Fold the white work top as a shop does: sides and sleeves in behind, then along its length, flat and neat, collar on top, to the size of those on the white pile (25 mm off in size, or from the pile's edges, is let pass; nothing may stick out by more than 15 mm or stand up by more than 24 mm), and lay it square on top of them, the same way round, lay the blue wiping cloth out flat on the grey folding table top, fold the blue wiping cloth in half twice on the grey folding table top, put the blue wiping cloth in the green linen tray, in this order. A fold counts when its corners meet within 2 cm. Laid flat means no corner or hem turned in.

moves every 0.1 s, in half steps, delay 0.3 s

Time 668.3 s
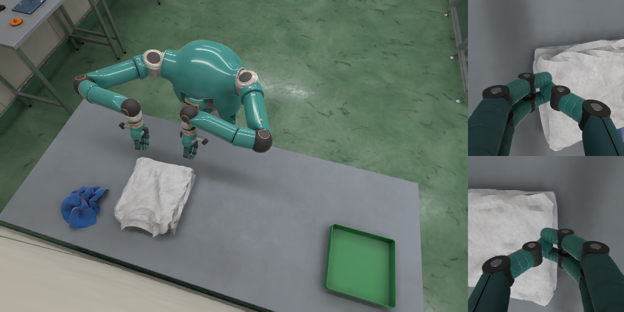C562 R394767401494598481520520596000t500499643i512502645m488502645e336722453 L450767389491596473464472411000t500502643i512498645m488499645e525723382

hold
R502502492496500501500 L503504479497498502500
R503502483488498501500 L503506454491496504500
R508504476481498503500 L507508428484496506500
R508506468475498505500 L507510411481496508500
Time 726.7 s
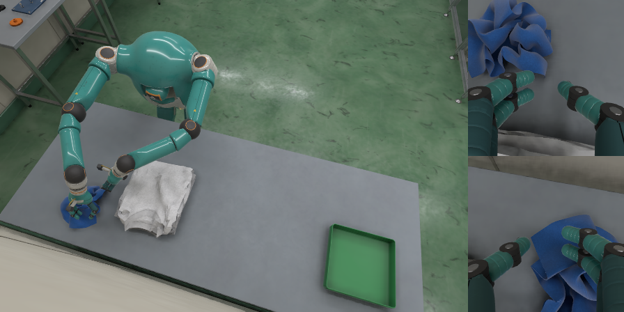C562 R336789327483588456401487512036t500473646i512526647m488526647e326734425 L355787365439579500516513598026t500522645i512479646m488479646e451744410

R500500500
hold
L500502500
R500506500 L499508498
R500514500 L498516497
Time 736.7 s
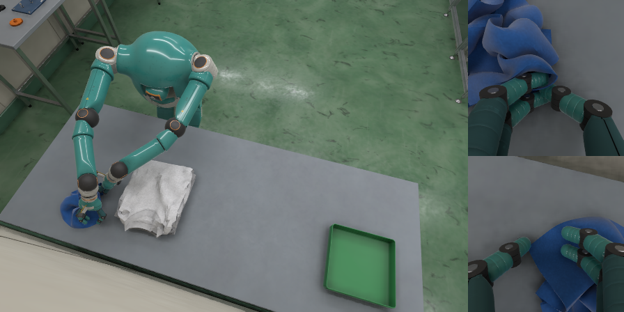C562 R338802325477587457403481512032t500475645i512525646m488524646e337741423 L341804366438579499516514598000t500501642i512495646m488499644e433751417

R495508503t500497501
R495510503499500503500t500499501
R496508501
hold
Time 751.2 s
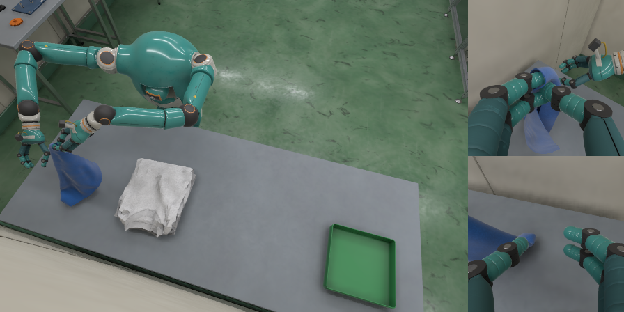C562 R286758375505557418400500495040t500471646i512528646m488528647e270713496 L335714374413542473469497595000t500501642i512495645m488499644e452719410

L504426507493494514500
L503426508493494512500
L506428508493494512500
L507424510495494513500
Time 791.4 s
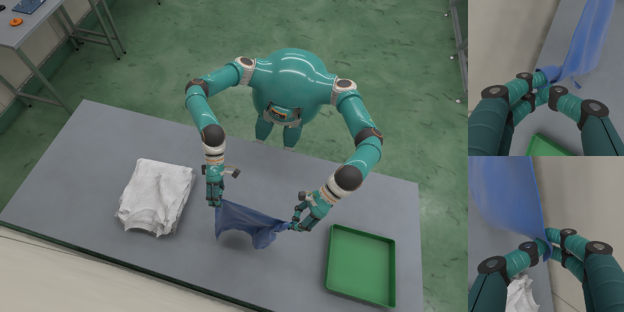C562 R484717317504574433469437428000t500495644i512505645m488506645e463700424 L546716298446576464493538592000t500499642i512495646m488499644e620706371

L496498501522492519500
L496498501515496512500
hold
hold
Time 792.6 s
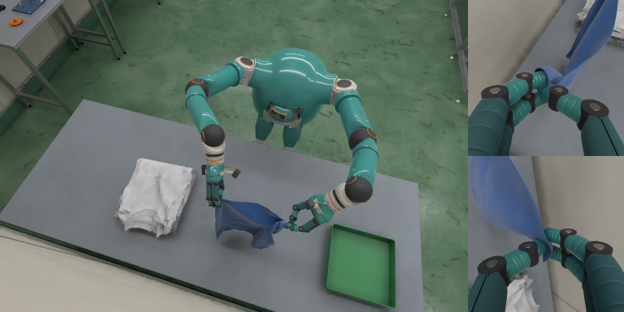C562 R484717317504574433469437428000t500495644i512505645m488506645e463700424 L544715299433571478481512597000t500499642i512495646m488499644e615706371

hold
hold
L500500500511488502500
L500500500524474508500
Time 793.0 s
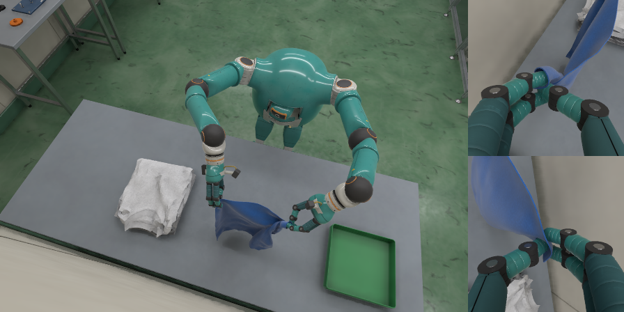C562 R484717317504574433469437428000t500495644i512505645m488506645e463700424 L544715299433571478481512597000t500499642i512495646m488499644e615706371

L500500500538460513500
L502500499549448515500
L500500500553444517500
L498500501554444516500
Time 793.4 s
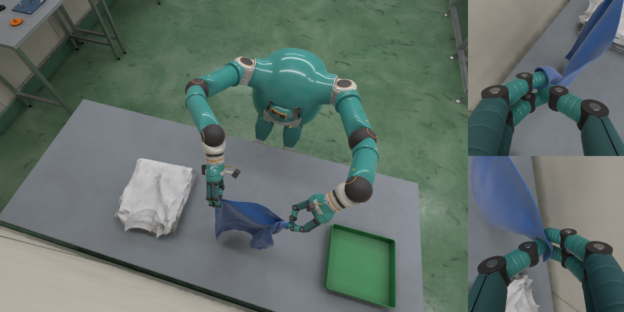C562 R484717317504574433469437428000t500495644i512505645m488506645e463700424 L544715299433571478472503596000t500499642i512495646m488499644e615706371

L500500500554444516500
L500498500554442516500
L500500500554442516500
L500500500554442519500
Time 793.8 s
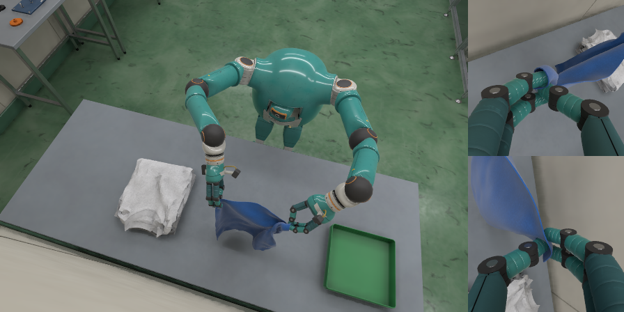C562 R485717317504574433470437428000t500495644i512505645m488506645e463700424 L544715299433571478440465572000t500499642i512495646m488499644e615706371

L500500500554444519500
L502502499554444516500
L500500500554444516500
L500500500554442516500
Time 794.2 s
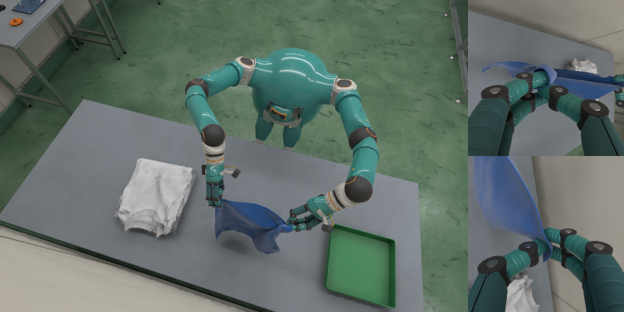C562 R484717317504574433469437428000t500495644i512505645m488506645e463700424 L544715299433571478426436522000t500499642i512495646m488499644e615706371

L500500500554442516500
L500500500554442516500
L500500500556442518500
L502500499554444519500
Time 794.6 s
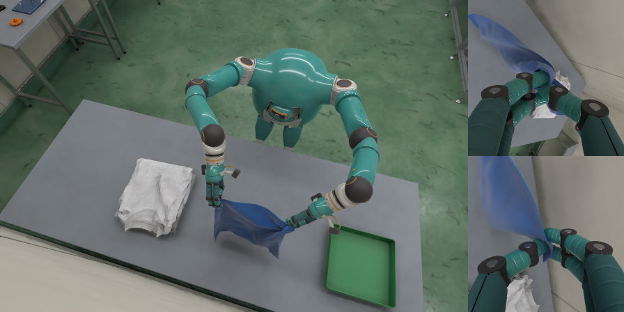C562 R484717317504574433469437428000t500495644i512505645m488506645e463700424 L544715299433571479438430465000t500499642i512495646m488499644e615706371

L502500499553444517500
L501500502554444516500
L499498503554444516500
L500500500554442516500
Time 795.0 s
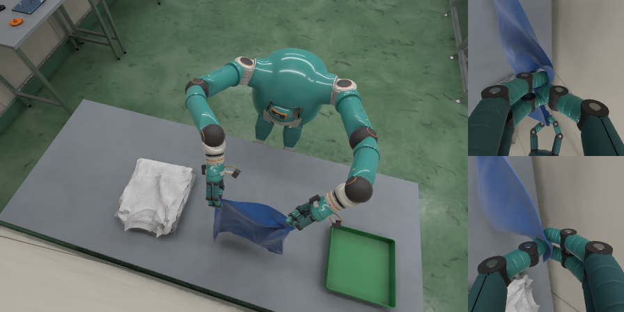C562 R484717317504574433469437428000t500495644i512505645m488506645e463700424 L544715299432570478472448420000t500499642i512496646m488499644e616705371

L500500500556442518500
L500500500556442518500
L500500500554444516500
L498500501554444516500i500512494
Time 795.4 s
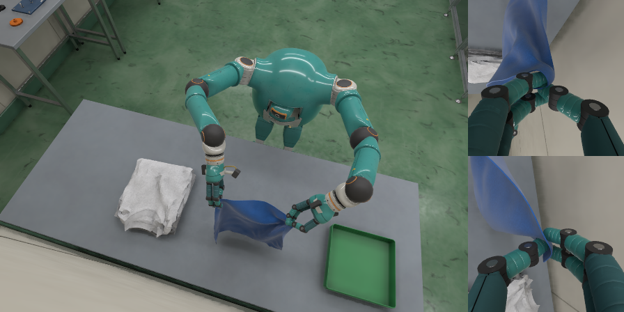C562 R484717317504574433469437428000t500495644i512505645m488506645e463700424 L544715299433571478515484402000t500499642i512496646m488499644e616705371

L498500501554444516500
L500500500553442517500
L500498500554442519500
L502500499556442518500
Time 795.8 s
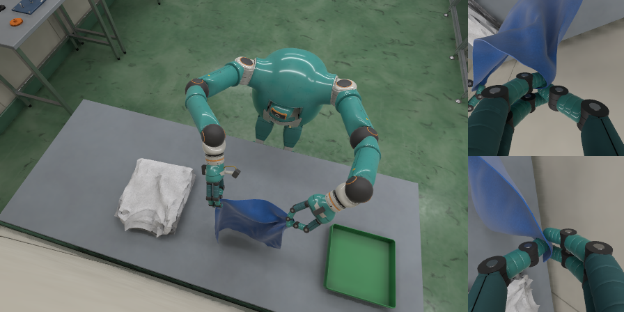C562 R484717317504574433469437428000t500495644i512505645m488506645e463700424 L544715299433571478553526419000t500499642i512496646m488499644e616705371

L500500500554444516500
L498500501552446516500
L498500501543454514500
L500500500531466510500
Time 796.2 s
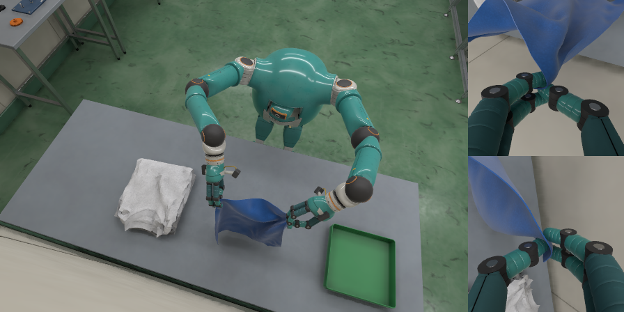C562 R485717317504574433470437428000t500495644i512505645m488506645e463700424 L544715299433570478573559465000t500499642i512496646m488499644e616704371

L502500499516482506500
hold
hold
hold
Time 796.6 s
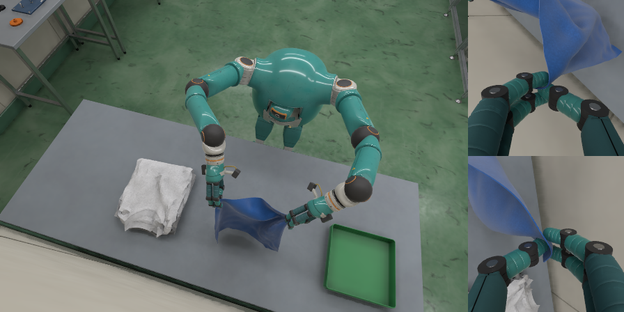C562 R485717317504574433470437428000t500495644i512505645m488506645e463700424 L544715299433571477571570510000t500499642i512496646m488499644e617704372

hold
hold
hold
hold
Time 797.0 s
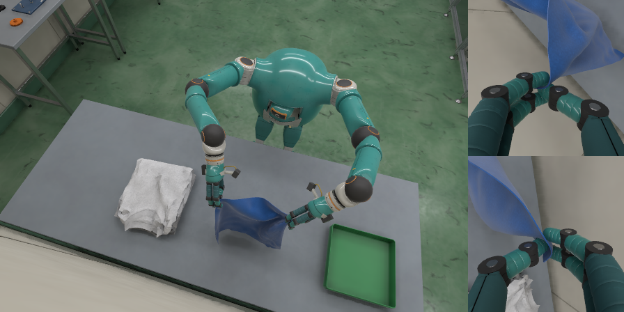C562 R484717317504574433469437428000t500495644i512505645m488506645e463700424 L544715299433571477570571513000t500499642i512496646m488499644e617704372

hold
hold
hold
hold
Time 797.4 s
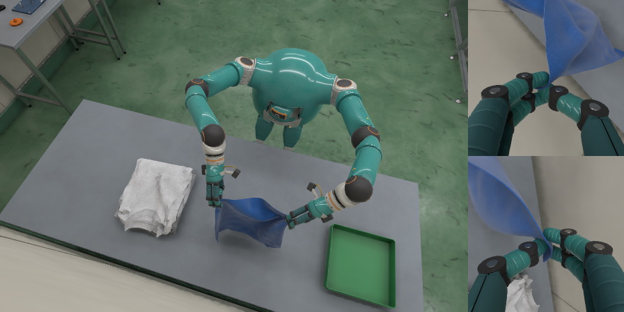C562 R484717317504574433469437428000t500495644i512505645m488506645e463700424 L544715299433571477570571513000t500499642i512496646m488499644e617704372

hold
hold
hold
hold
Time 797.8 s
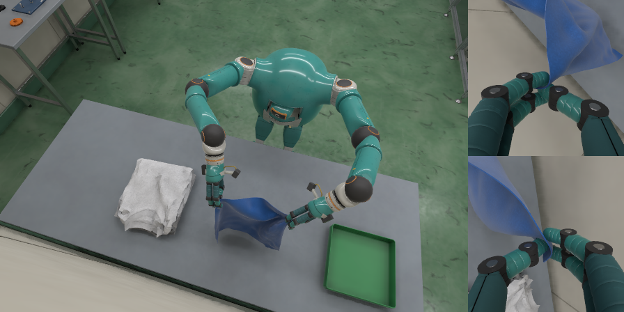C562 R484717317504574433469437428000t500495644i512505645m488506645e463700424 L544715299433571477570571513000t500499642i512496646m488499644e617704372

hold
hold
hold
R497502495 L503502493499498498500
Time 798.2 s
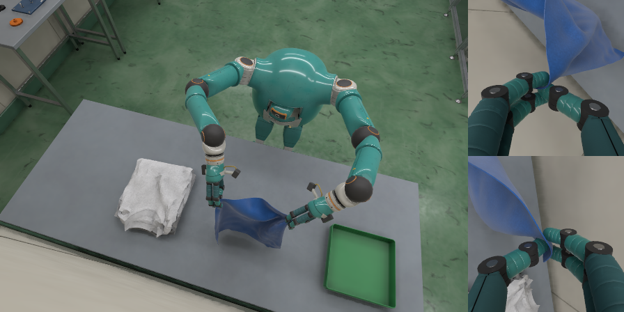C562 R484717317504574433469437428000t500495644i512505645m488506645e463700424 L544715299433571477570571513000t500499642i512496646m488499644e617704372

R494502487497502499500 L504504485493496497500
R488504479494504499500 L505508475488496496500
R485506474493504497500 L508510468485494496500
R484508472493504497500 L510510464485492496500
R482506473493506497500 L510510464483492497500
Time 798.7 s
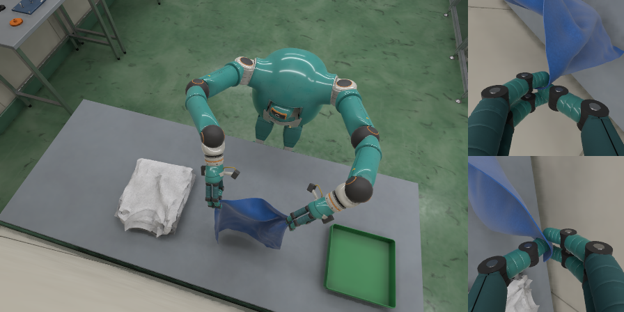C562 R484717316504574433469437429000t500495644i512505645m488506645e464700423 L545715297434571475570570513000t500499642i512496646m488499644e617704372

R484506472492506498500 L510510464482492495500
R487506473492504498500 L511510466482492495500
R487506477493504497500 L508508473486494497500
R490504485 L505506479492496498500
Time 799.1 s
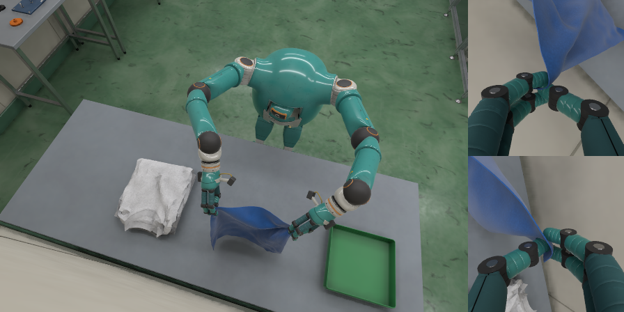C562 R480719310503570429465434433000t500495644i512505645m488506645e465702421 L546717290438569464572569508000t500499642i512496646m488499644e617705371

R496502493497502499500 L502502489494498499500
R499500498
hold
hold
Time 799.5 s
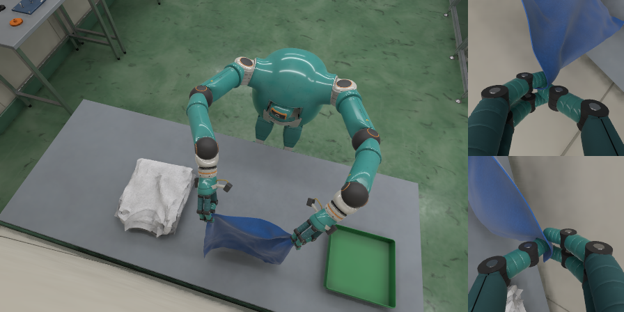C562 R478720305502567426462432437000t500495644i512505645m488506645e467704419 L549719284441567455573568505000t500499642i512496646m488499644e618707371

hold
hold
hold
hold
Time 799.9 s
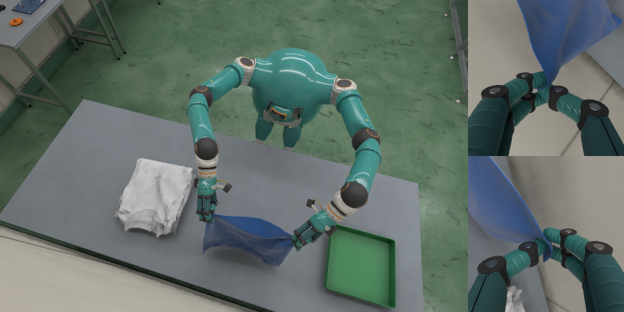C562 R478720305501567426462431438000t500495644i512505645m488506645e467704419 L548719283441566454574568504000t500499642i512496646m488499644e618707371

hold
hold
hold
hold
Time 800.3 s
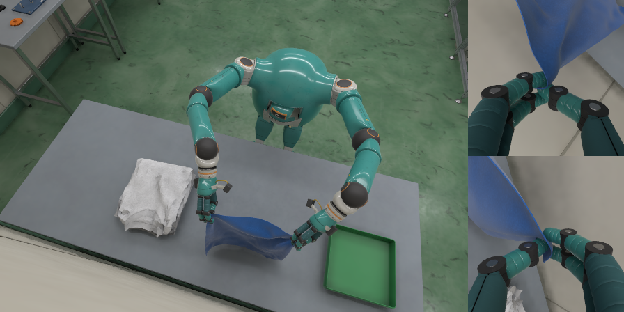C562 R478720305501567426462431438000t500495644i512505645m488506645e467704419 L548719283441566454574568504000t500499642i512496646m488499644e618707371

hold
hold
hold
hold
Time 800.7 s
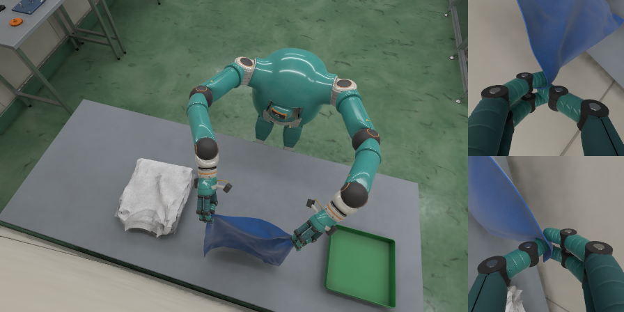C562 R478720305501567426462431438000t500495644i512505645m488506645e467704419 L548719283441566454574568504000t500499642i512496646m488499644e618707371

hold
hold
hold
hold
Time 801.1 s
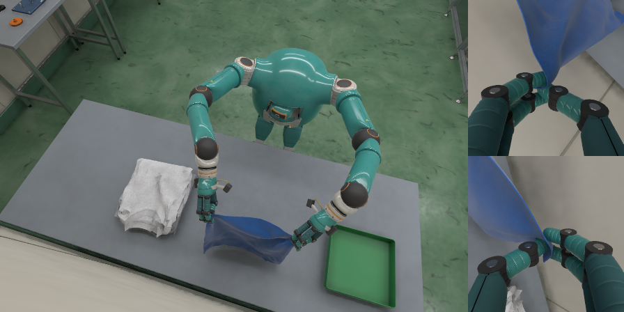C562 R478720305501567426462431438000t500495644i512505645m488506645e467704419 L548719283441566454574568504000t500499642i512496646m488499644e618707371

hold
hold
hold
hold
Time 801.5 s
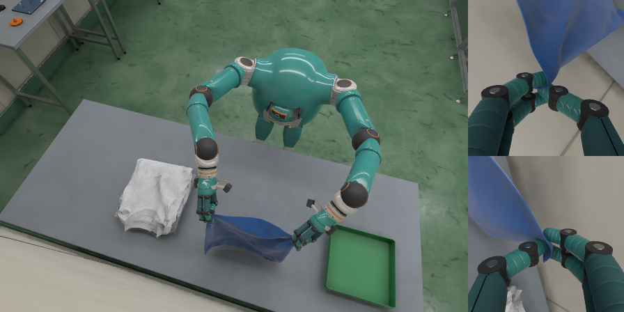C562 R478720305501567426462431438000t500495644i512505645m488506645e467704419 L548719283441566454574568504000t500499642i512496646m488499644e618707371

hold
hold
hold
hold
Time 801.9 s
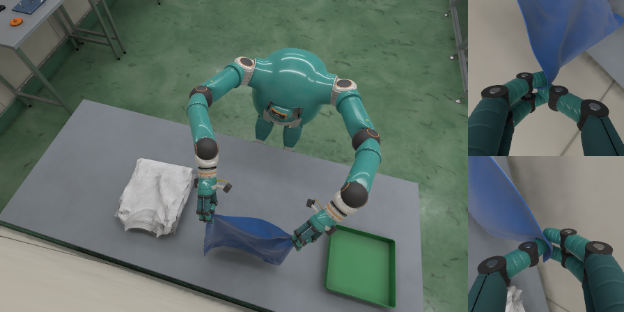C562 R478720305501567426462431438000t500495644i512505645m488506645e467704419 L548719283441566454574568504000t500499642i512496646m488499644e618707371

hold
hold
hold
R501504509502500499500 L504506509501502497500
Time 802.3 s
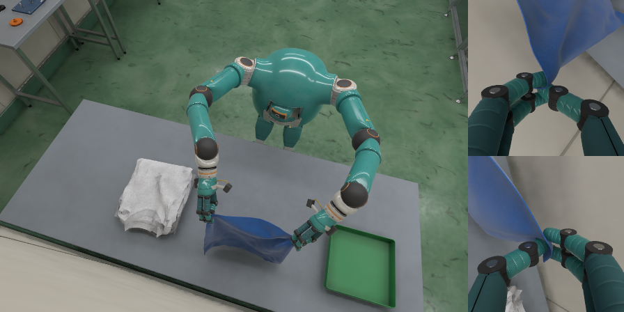C562 R478720305501567426462431438000t500495644i512505645m488506645e467704419 L548719283441566454574568504000t500499642i512496646m488499644e618707371

R505512521 L508512519499504496500
R506520534503500501500 L514520532499504496500
R509524545504500499500 L518526541500506493500
R511526548505502497500 L519530545500508493500
